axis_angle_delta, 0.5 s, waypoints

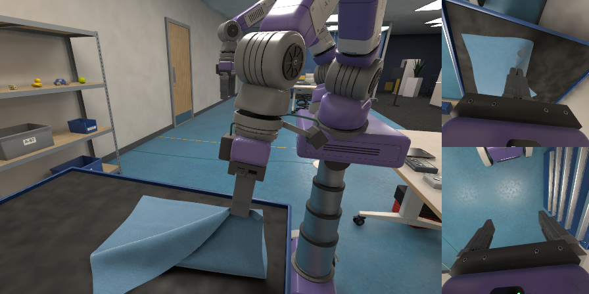R 428 34 1170, 0 0 -100, 0 100 0, 94. L 249 596 1062, 12 7 -99, -7 100 6, 3. Camera 192 892 1277, 28 -90 -35, -95 -30 0

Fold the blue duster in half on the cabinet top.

right position: 0.0 0.0 0.0
left position: 0.5 -6.9 -1.5; rotation: 1.00 0.10 -0.01 11.6; gripper: 0.5
